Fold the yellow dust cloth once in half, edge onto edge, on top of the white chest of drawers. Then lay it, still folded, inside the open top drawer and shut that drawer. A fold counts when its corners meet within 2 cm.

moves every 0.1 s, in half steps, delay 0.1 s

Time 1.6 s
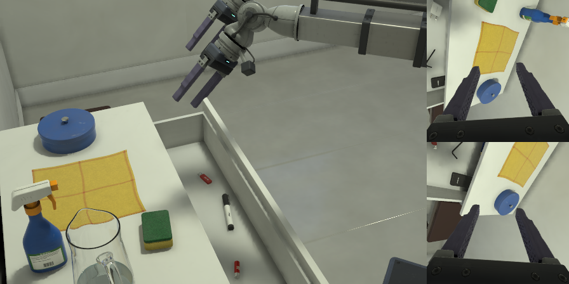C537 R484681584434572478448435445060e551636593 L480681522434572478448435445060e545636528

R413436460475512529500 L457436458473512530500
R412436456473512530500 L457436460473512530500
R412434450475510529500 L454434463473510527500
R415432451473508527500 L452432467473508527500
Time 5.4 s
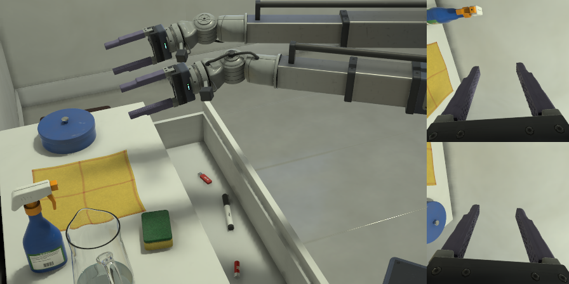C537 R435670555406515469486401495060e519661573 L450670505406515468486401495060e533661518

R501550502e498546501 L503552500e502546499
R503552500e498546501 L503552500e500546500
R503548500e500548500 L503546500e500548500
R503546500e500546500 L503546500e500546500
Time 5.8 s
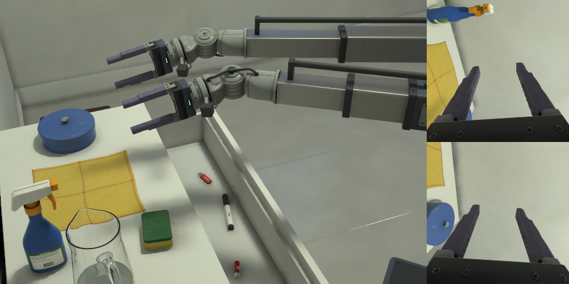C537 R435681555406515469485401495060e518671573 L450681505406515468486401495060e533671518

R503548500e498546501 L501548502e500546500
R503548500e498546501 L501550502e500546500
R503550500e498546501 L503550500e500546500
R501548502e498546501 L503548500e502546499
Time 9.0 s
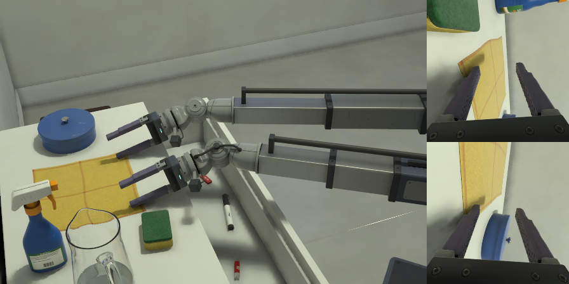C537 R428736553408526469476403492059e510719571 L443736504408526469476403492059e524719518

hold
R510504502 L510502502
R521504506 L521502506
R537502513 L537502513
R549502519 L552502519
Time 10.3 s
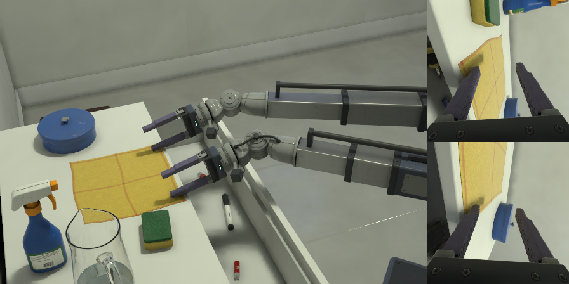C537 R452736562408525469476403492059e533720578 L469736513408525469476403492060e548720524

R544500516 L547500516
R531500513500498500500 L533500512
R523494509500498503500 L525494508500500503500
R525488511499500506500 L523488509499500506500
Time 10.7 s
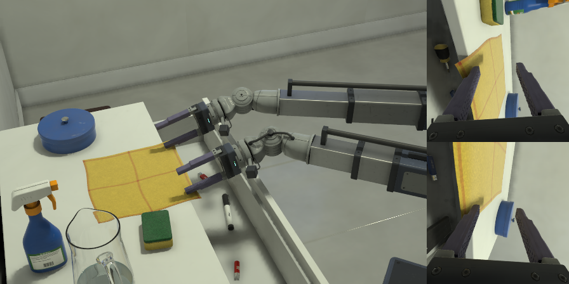C537 R460735565408525469476403492060e542720581 L477735516408525469476403492060e557720526

R535488510 L534488513
R546494514 L547494516
R547506516502500496500 L547506516502500496500
R537520513502500490494 L536520512502500490494
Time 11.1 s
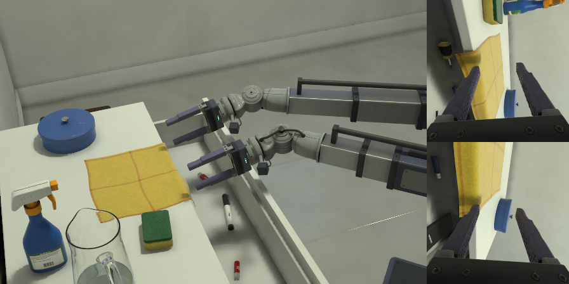C537 R468734567408523469478403492060e549720582 L484734519408523469478403492060e563720528

R519538508506500482500 L519538508506500482500
R504552502508500475480 L507552502508500475480
R492558496510500471500 L493558498511500473500
R485552494510500474500 L483552496510500474500
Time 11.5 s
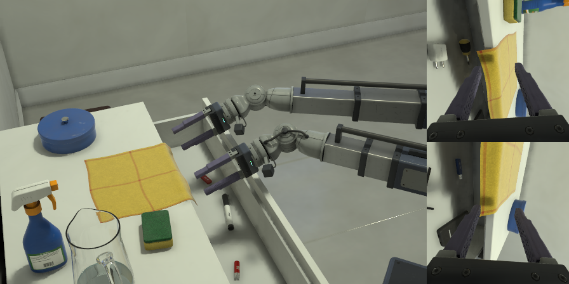C537 R471743568412537470465407488052e551720583 L488743520412537470465407488051e566720528

R475528492 L473528489
R470502489502500499500 L469500487500500497500
R480480491496500508500 L478480492496500508500
R495468497494500515500 L495468497496500514500
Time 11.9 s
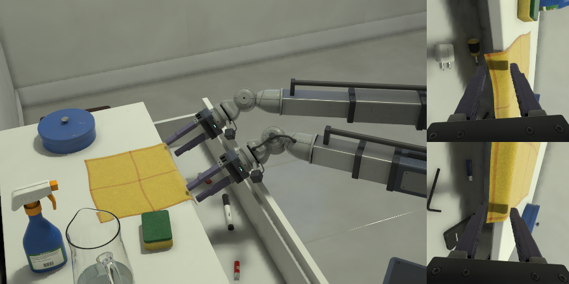C537 R465748566415544471458410486040e544720581 L482747518415544471458410486040e559720527

R504464502494500515500 L504464502494500515500
R503468500496500514460 L504468502496500514460
hold
R500494500
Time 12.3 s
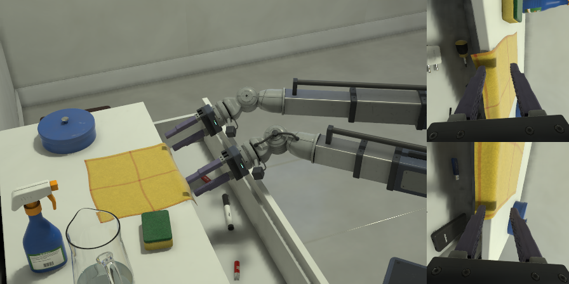C537 R465742566411535470467406489040e546720582 L482742518411535470467406488040e560720527

R501500502 L503500500
R503502500500500497500 L503502500500500497500
R503502500 L502502499
R502502499 L500502500
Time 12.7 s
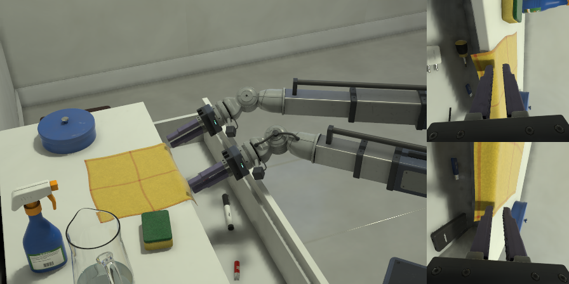C537 R465742566412536470466407489007e546720582 L482742518412536470466407488006e560720527

hold
hold
R500500500500500500500 L503498500500500500500
hold
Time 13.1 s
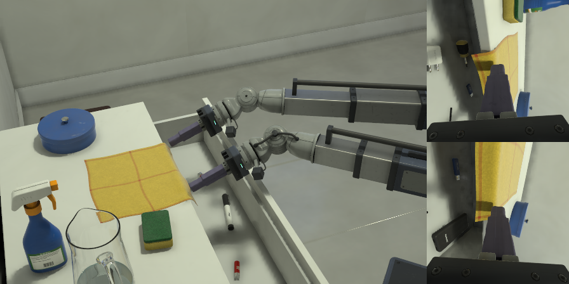C537 R465743566412536470466407488000e545720582 L482743518412536470466407488000e560720527

hold
R503498500 L500498500
hold
hold
L499498498
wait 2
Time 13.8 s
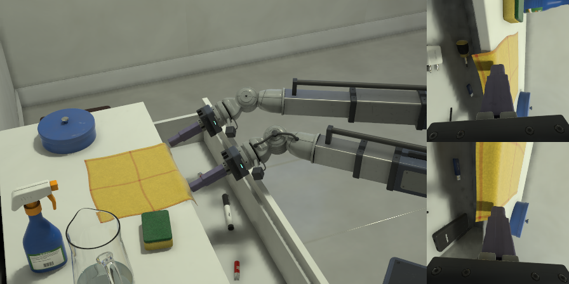C537 R465743566412537470465407488000e545720582 L482743518412536470466407488000e560720527

hold
R511494507500500503515 L514496504500500500515
R521496513498500501540 L523496509500500500540
R523510515502500493540 L526510510503500495540
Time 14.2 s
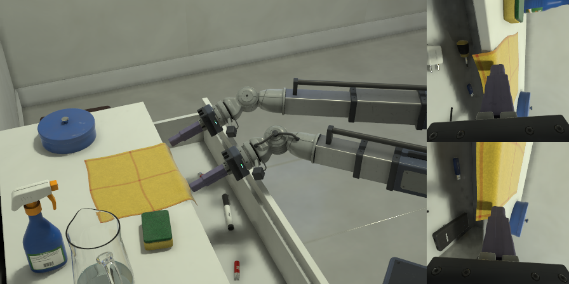C537 R466742567412536470466407488000e546720582 L483743518412536470466407488000e560720527

R516528510504500486540 L516526507505500488540
R498536501507500484540 L499536498506500482540
R482534494507500484540 L481534492506500482540
R467520488504500489536 L467520488504500489540
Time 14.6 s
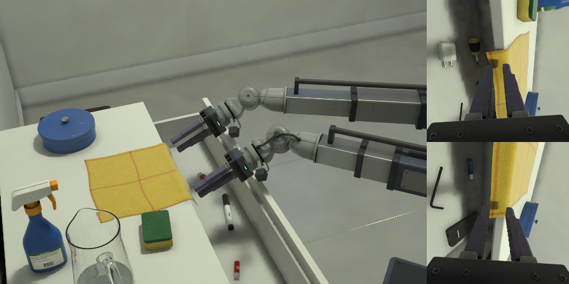C537 R468748568415545471458411485030e547720583 L485748519416545471457411485020e561720527

R462508485 L461506488502500496537
R467498486500500500500 L467498488
R475496489 L474496490
R489494496 L488494495498500501500
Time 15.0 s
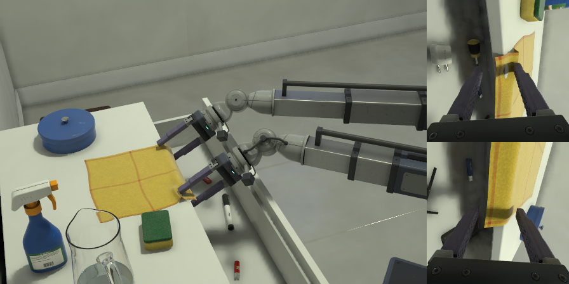C537 R460750565417548472455412484061e537720580 L477750516417548472455412484061e552720525

hold
hold
R501498502
hold
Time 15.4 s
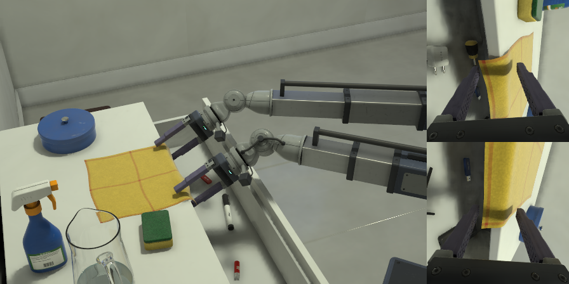C537 R460750565417548472455412485061e537719580 L476749516417548471455412485062e552719525

hold
hold
R500498500
hold
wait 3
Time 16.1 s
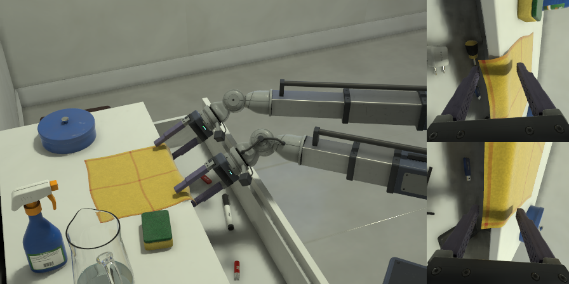C537 R460750565417548472454412484061e537719580 L476749516417548471455412485062e552719525

R507490502498500504500 L507490502498500504500
R511482504496500508500 L513482503498500510500
R515474506495500512500 L517476504497500513500
R515472506496500514500 L515474506496500511500
R515470506496500514500 L514470507495500512500
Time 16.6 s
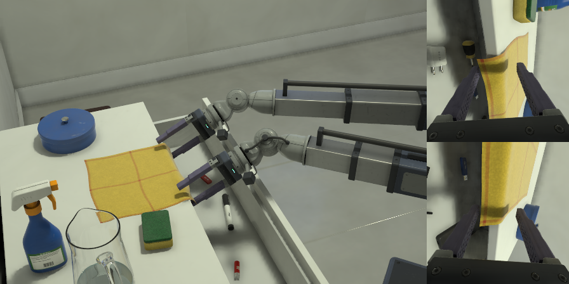C537 R461747566415543471459410486061e540720581 L478747516415543471459410486062e555720526

R514470504496500514500 L512468505496500514500
R511470504496500514500 L511470504496500514500
R508472501496500511460 L510474502496500511460
R506482501498500507460 L507482502498500507460
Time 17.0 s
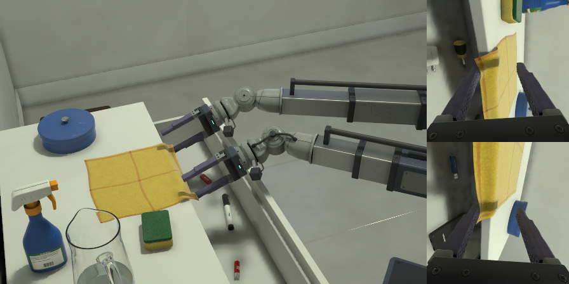C537 R464742567411535470467406489061e544720582 L481742517411534470468406488062e559720527

R503492500500500503460 L503492500500500503460
R501498502 L501498502
R501500502 L501500502499500498460
R503500500499500498460 L503500500499500498460
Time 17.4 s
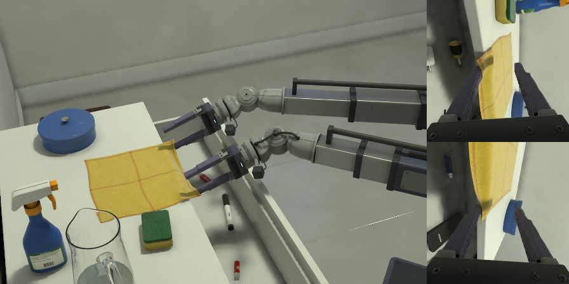C537 R464740567410532470470405489053e546720582 L481740518410532469470405489050e560720527

R503500500500500497460 L503500500502500499460
R503500500502500499464 L503500500502500499500
R503500500 L503500500
R503500500 L503500500
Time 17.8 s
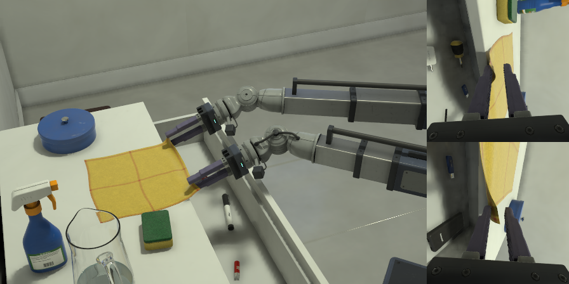C537 R465740567410533470469405489017e546720583 L481740518411532469469405489014e560720527

R503500500499500498500 L503500500
hold
L500500500500500500500
hold
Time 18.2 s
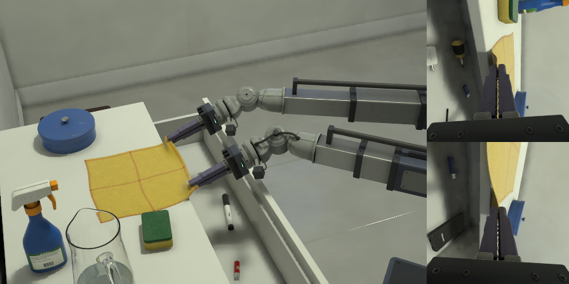C537 R465741567411533470468406490001e546720583 L482741518411533469469406489002e561720527

hold
R502482499498500507500 L503480500496500508500
R504462499496500517500 L504462502493500516500
R508440501490500526500 L507440505490500526500
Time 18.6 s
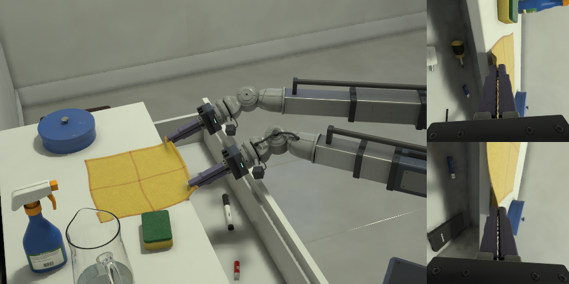C537 R465740567410532469470405490001e546720583 L481740518410532469470405490002e561720527

R513424503488500533500 L511424507488500533500
R521414506488500536500 L520416509488500536500
R529410510488500539500 L529412510487500537500
R534410513487500537500 L535410510487500537500
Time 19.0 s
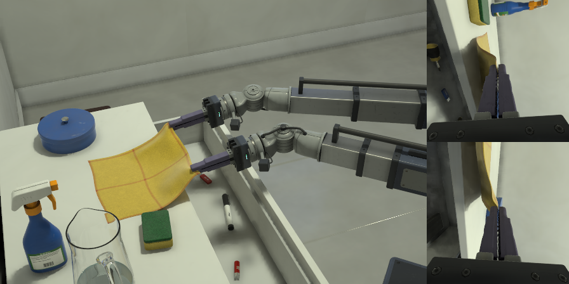C537 R467727567406511468489401497001e551720584 L484727519406511468490401496002e565720529

R536410515487500537500 L536410512487500537500
R533410512487500537500 L535410510487500537500
R529412510487500537500 L530412509487500537500
R528412508488500539500 L528414508487500537500
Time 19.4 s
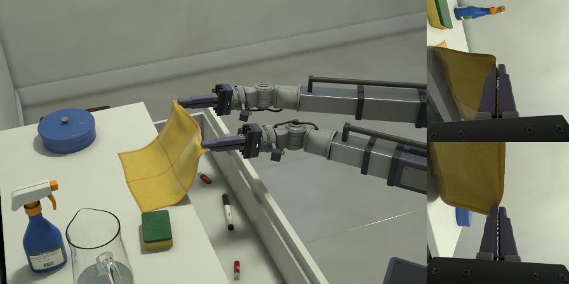C537 R474710570406484468515401505001e557720585 L490710521407484468515401505002e571720530

R526416510487500537500 L526418510488500536500
R520432509489500530500 L520432509490500529500
R514452504492500522500 L512452505492500522500
R507472502 L507472502
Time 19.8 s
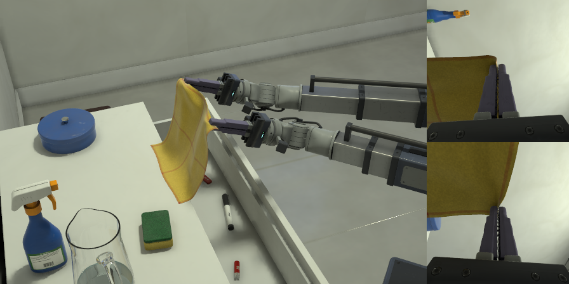C537 R479695572413461470537408513001e558720586 L495695523413461470537408513002e572720530

L504488499498500507500
R503494500500500503500
hold
hold
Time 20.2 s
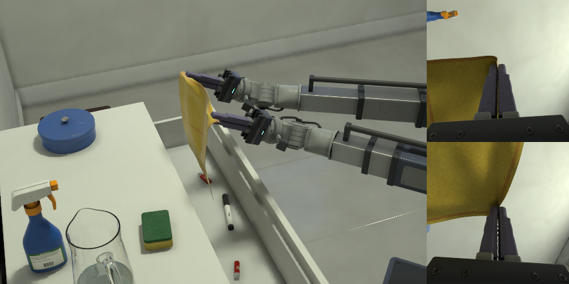C537 R480692572415455471542411514001e557720586 L496692523415455471542411514002e571720530

hold
hold
R502498499
hold
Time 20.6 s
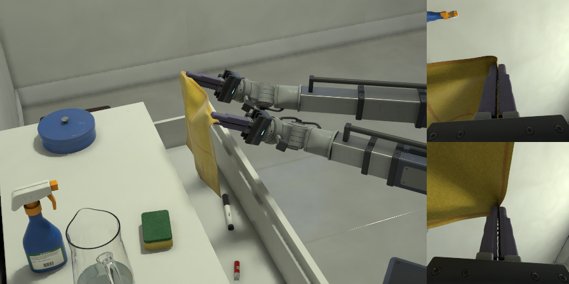C537 R480692572415455471543411514001e557720585 L496692523415455471542411514002e571720530

hold
hold
hold
hold
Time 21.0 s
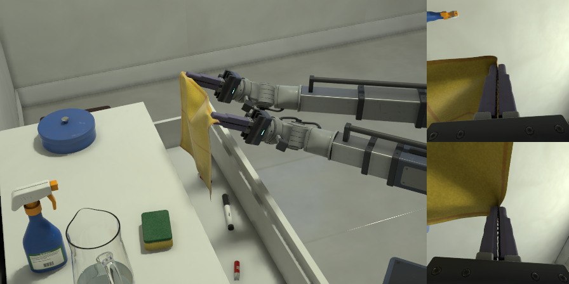C537 R480692572415455471542411514001e557720585 L496692523415455471542411514002e571720530

hold
hold
hold
hold
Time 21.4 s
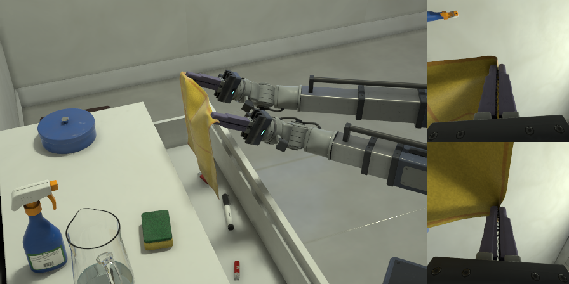C537 R480692572415455471542411514001e557720585 L496692523415455471542411514002e571720530

hold
hold
hold
hold
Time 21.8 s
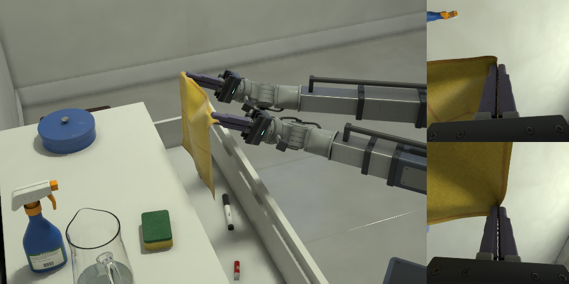C537 R480692572415455471542411514001e557720585 L496692523415455471542411514002e571720530

hold
hold
hold
hold
